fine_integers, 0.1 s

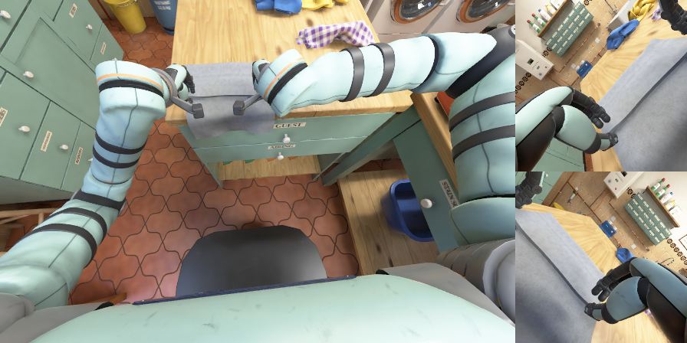R 541 -53 877, 26 2 -97, 96 9 26, 13, tips 13 26 105, 17 52 105, 3 52 106. L 541 122 875, 26 -2 -96, -96 9 -26, 17, tips 13 -25 104, 18 -53 105, 3 -55 106. Base. Head -6 54. Camera 198 -7 1219, 34 -6 -94, -10 -100 3
54066,-5284,87687,19910,21763,2894,1299,1304,2640,10459,1738,5153,10514,313,5246,10555,54132,12190,87485,-19898,21767,-2917,1690,1283,-2491,10437,1786,-5348,10511,313,-5535,10550,0,0,0,-999,9487

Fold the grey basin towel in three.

53978,-5275,87729,19914,21770,2887,1025,1302,2720,10454,1739,5053,10514,312,4992,10552,54022,12151,87553,-19960,21730,-2887,1135,1283,-2791,10437,1786,-4948,10511,313,-4935,10550,5,-4,-1,-998,9484
